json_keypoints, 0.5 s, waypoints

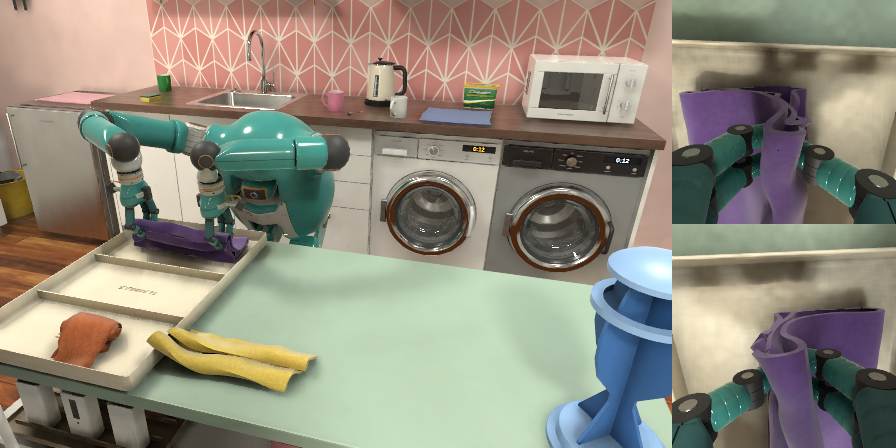R 539 -142 855, -10 0 -100, -100 -1 10, 6, tips 0 -11 143, 12 12 145, -12 14 146. L 539 82 854, -11 0 -99, 99 0 -11, 5, tips 0 10 144, 12 -11 145, -12 -12 145. Base. Camera 1531 668 1408, -88 -25 -41, -28 96 1
{"right": {"points": [551.0, -141.5, 974.7, 552.3, -141.5, 854.0, 526.2, -141.7, 856.5], "thumb": [0.0, -10.6, 143.1], "index": [11.5, 11.7, 145.3], "middle": [-11.5, 13.8, 146.1]}, "left": {"points": [551.6, 82.0, 972.9, 551.0, 82.0, 852.2, 526.5, 81.9, 854.9], "thumb": [0.0, 10.4, 143.6], "index": [11.5, -11.1, 145.2], "middle": [-11.5, -11.6, 145.4]}, "base": [0.0, 0.0, 0.000]}

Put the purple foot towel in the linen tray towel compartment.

{"right": {"points": [568.1, -140.3, 971.2, 562.6, -140.6, 850.9, 542.8, -140.8, 853.5], "thumb": [0.0, 9.7, 132.2], "index": [11.5, -5.4, 137.3], "middle": [-11.5, -6.2, 137.1]}, "left": {"points": [567.5, 82.9, 968.9, 561.8, 83.0, 848.6, 542.0, 82.9, 851.2], "thumb": [0.0, -9.5, 132.1], "index": [11.5, 4.5, 137.9], "middle": [-11.5, 4.9, 138.2]}, "base": [0.5, 1.1, -0.001]}
